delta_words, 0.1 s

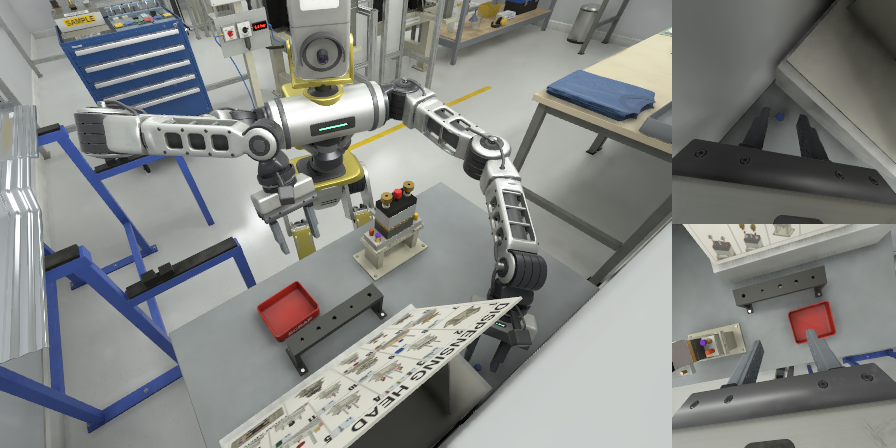R -97 492 420, 19 94 -28, -83 0 -56, 60. L 257 659 238, -19 91 -38, -90 0 44, 38. Base. Camera 714, -3 73 68, 100 5 0

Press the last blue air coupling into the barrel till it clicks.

R right 0 L near 2 tipaway 0 B500500500
